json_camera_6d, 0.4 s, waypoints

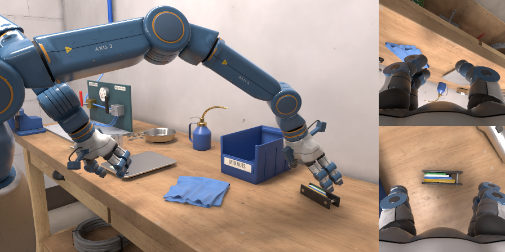R 313 116 806, 44 82 37, 37 21 -91, 115, tips 0 -71 116, 15 71 117, -15 71 117. L -203 111 807, 41 77 50, -88 19 43, 45, tips 0 35 116, 15 -33 117, -15 -33 117. Camera 385, 0 -97 -23
{"right": {"position": [0.313, 0.116, 0.806], "rotation": [0.819, -0.535, 0.206, 0.366, 0.212, -0.906], "gripper": 0.115, "thumb": [0.000, -0.071, 0.116], "index": [0.015, 0.071, 0.117], "middle": [-0.015, 0.071, 0.117]}, "left": {"position": [-0.203, 0.111, 0.807], "rotation": [-0.238, 0.615, -0.752, -0.882, 0.187, 0.432], "gripper": 0.045, "thumb": [0.000, 0.035, 0.116], "index": [0.015, -0.033, 0.117], "middle": [-0.015, -0.033, 0.117]}}

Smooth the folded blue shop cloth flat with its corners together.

{"right": {"position": [0.317, 0.117, 0.806], "rotation": [0.816, -0.546, 0.191, 0.353, 0.209, -0.912], "gripper": 0.115, "thumb": [0.000, -0.072, 0.116], "index": [0.015, 0.070, 0.117], "middle": [-0.015, 0.070, 0.117]}, "left": {"position": [-0.205, 0.111, 0.808], "rotation": [-0.236, 0.610, -0.757, -0.883, 0.192, 0.429], "gripper": 0.045, "thumb": [0.000, 0.035, 0.116], "index": [0.015, -0.033, 0.117], "middle": [-0.015, -0.033, 0.117]}}
